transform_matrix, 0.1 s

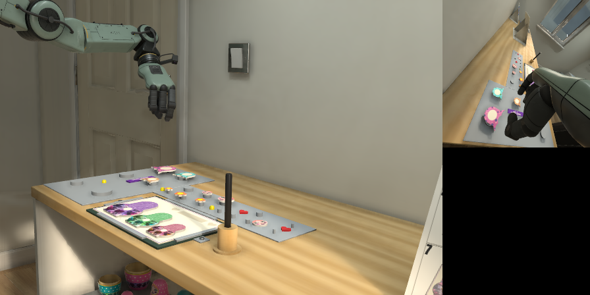R 732 -251 963, -1 0 -100, -57 -82 0, 33, tips 21 20 133, 21 92 134, 8 52 89, -14 49 79. Camera -414 -1090 1140, 86 48 -18, 49 -87 3
matrix: 0.822 -0.570 -0.005 0.732 -0.570 -0.822 -0.002 -0.251 -0.003 0.005 -1.000 0.963; gripper: 0.033; thumb: 0.021 0.020 0.133; index: 0.021 0.092 0.134; middle: 0.008 0.052 0.089; ring: -0.014 0.049 0.079

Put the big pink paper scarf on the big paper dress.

matrix: 0.822 -0.569 -0.005 0.732 -0.569 -0.822 -0.002 -0.251 -0.003 0.005 -1.000 0.960; index: 0.020 0.093 0.134; ring: -0.014 0.049 0.080
